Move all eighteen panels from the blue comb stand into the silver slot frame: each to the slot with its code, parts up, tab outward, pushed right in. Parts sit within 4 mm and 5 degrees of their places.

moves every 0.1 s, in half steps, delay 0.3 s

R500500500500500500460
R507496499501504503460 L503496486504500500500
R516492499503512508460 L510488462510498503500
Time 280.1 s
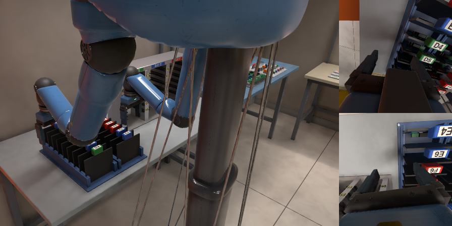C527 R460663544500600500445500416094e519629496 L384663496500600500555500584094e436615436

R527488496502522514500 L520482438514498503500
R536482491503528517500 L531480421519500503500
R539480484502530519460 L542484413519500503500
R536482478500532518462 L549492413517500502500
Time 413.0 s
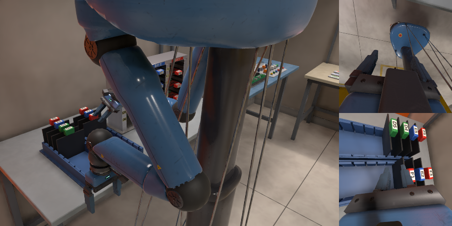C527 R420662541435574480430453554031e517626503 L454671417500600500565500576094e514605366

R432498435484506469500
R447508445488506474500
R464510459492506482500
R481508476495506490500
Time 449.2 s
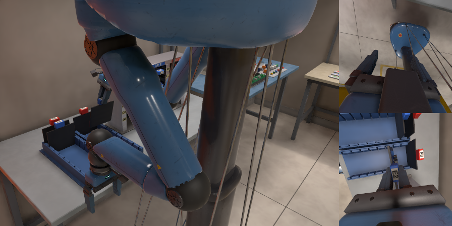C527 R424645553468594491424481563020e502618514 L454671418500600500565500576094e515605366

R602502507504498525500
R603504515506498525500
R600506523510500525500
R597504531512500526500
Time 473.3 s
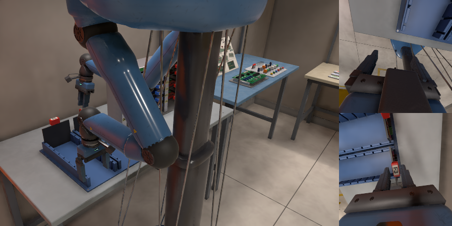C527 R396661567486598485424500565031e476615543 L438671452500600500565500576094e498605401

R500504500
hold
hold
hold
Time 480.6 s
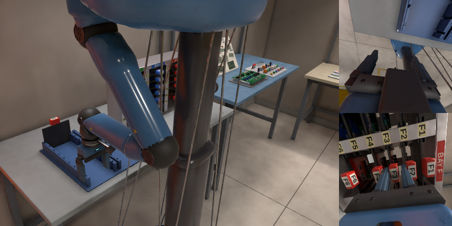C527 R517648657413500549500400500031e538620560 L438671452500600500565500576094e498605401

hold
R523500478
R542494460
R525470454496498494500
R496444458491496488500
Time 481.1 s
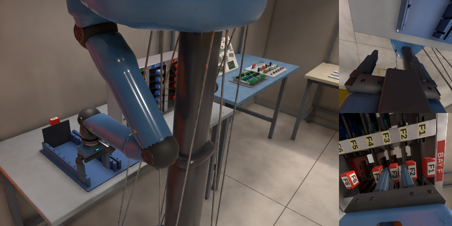C527 R517648657413500549500400500031e538620560 L438671452500600500565500576094e498605401

R478430456490498486500
R468422452489498483500
R459420449486498485500
R450420450486498485500
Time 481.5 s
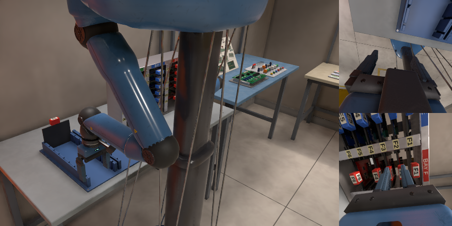C527 R522640647412507547494400504031e536624551 L438671452500600500565500576094e498605401

R442426454486498486500
R435432455486498486500
R428438457485496488500
R421442461485494488500
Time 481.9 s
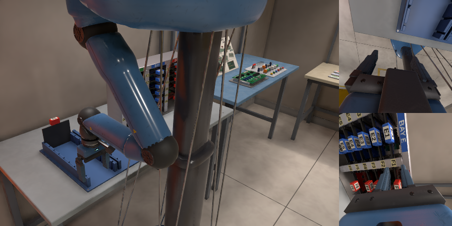C527 R512622635414524546481403514031e529628540 L438671452500600500565500576094e498605400

R412450466483492488500
R406458471481490487500
R403466476481490487500
R400472481483490489500
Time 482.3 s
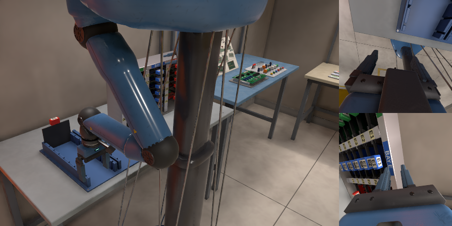C527 R495609626416538540471408525031e525628537 L438671452500600500565500576094e498605400

R397480484483490489500
R396486488483490488500
R393490489483490488500
R393496491483490488500
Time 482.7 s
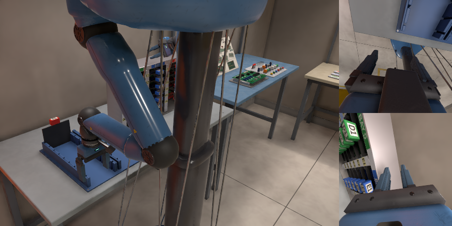C527 R474602621418550528460415535031e522627545 L438671452500600500565500576094e498605401

R393502491485492488500
R396506488486494486500
R397510484486494485500
R397514480486494485500
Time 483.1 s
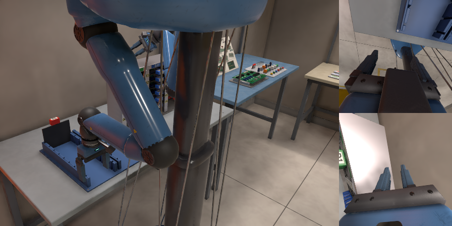C527 R450600618423561515449425542031e513623556 L438671452500600500565500576094e498605400

R398522476489496483500
R401528473490496481500
R408534467490496481500
R412542460490498480500
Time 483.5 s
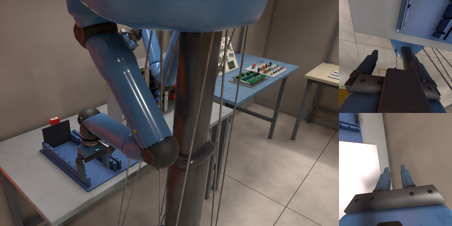C527 R427603614430571505439437547031e499618562 L438671452500600500565500576094e498605400

R420550452493500478500
R429554445494502476500
R437558439495504477500
R446560432495504479500
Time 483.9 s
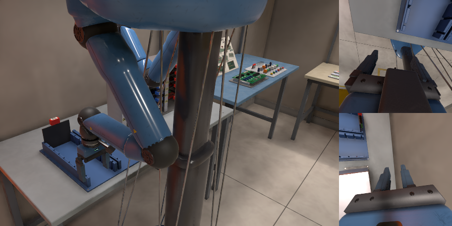C527 R409610607440580499430449550031e486613562 L438671452500600500565500576094e498605400

R452558426494504481500
R456556421496506482500
R460552417496508482500
R460548416496508482500
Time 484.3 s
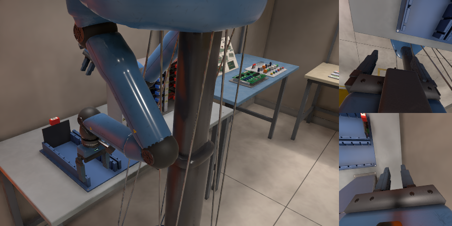C527 R393625591457590496423466554031e477611555 L438671452500600500565500576094e498605400

R458546415496508482500
R456548414495508483500
R458550417497506484500
R460550417500506483500
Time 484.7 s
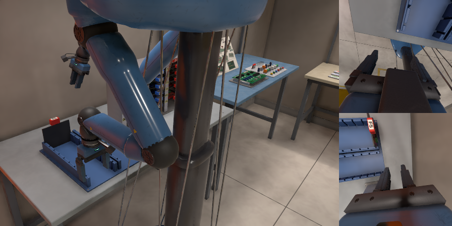C527 R384636573471596496422479559031e470610547 L438671452500600500565500576094e498605401

R461552418501506479500
R466554418503504480500
R474550425504504482500
R485540441504502484500
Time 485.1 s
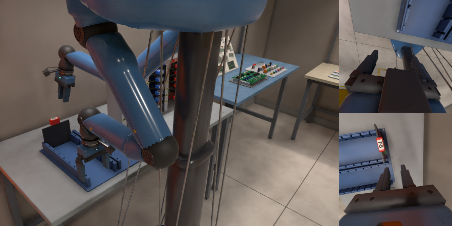C527 R375648554484599496424491564031e462606539 L438671452500600500565500576094e498605400

R491526459503502491500
R497514478502502494500
R501506490
hold
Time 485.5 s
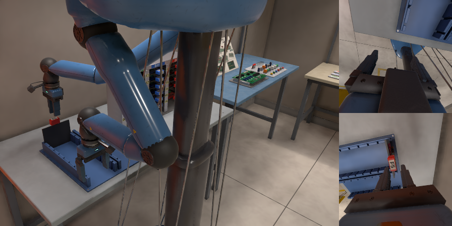C527 R370657540497600499424499565031e452597531 L438671452500600500565500576094e498605400

hold
hold
R500524500
R501546498500498500500
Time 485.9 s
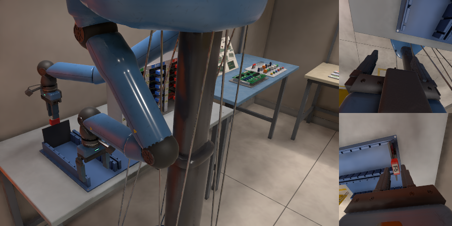C527 R370659537500600500425500566031e450595530 L438671452500600500565500576094e498605401

R501540498
R500522500500500500469
R500510500
R500504500
